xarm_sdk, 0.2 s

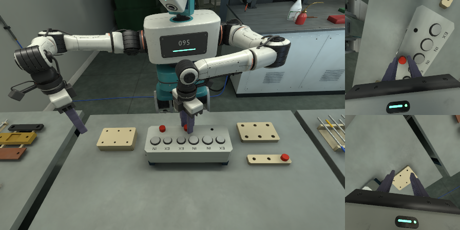R 420 -432 228, 0 0 -100, -82 -57 0, 55. L 412 -28 139, 0 0 -100, 90 43 0, 35. Base. Camera 858 -93 664, -71 1 -71, 9 99 -7
right.set_servo_cartesian([419.9, -431.9, 227.8, 180.0, -0.1, -54.9])
right.set_gripper_position(369)
left.set_servo_cartesian([412.1, -28.1, 138.6, -180.0, -0.1, 115.2])
left.set_gripper_position(234)
base.move(0.0, 0.0, 0.0)

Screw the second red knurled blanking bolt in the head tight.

right.set_servo_cartesian([419.9, -431.9, 227.8, 180.0, 0.0, -55.0])
left.set_servo_cartesian([412.1, -28.1, 138.6, -180.0, -0.1, 142.7])
